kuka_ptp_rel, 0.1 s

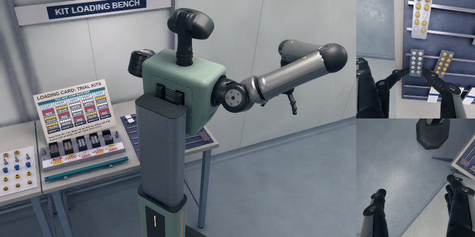R joints -27 128 32 129 -67 25 64, 411 -314 398, 0 0 -100, 0 100 0, 126, tips 0 -75 145, 23 74 147, 0 74 147, -23 74 147. L joints 64 37 -88 72 -70 -15 89, 555 269 59, 0 0 -100, -84 54 0, 26, tips 0 23 145, 23 -100 131, 0 -21 146, -23 -102 129. Torso joints 943. Base. Camera -956 -644 1312, 67 44 -60, 56 -83 1

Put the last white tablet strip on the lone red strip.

L: PTP_REL {A1 -0.24, A2 -0.38, A3 -0.18, A4 -0.84, A5 0.47, A6 0.10, A7 -0.72}
